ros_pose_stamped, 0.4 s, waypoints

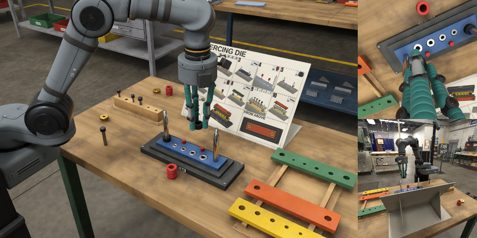R 359 -440 185, 1 0 -100, -29 96 0, 27. Base. Camera -305 -853 686, 69 50 -53, 57 -82 -3
pose: {position: {x: 0.3593, y: -0.4402, z: 0.1845}, orientation: {x: -0.144, y: 0.990, z: 0.000, w: 0.003}}
gripper: {position: 0.0266}
base: {forward: 0.0000, left: 0.0000, turn_left: 0.000}

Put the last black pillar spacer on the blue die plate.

pose: {position: {x: 0.3897, y: -0.4823, z: 0.1944}, orientation: {x: -0.128, y: 0.992, z: -0.003, w: 0.003}}
gripper: {position: 0.0188}
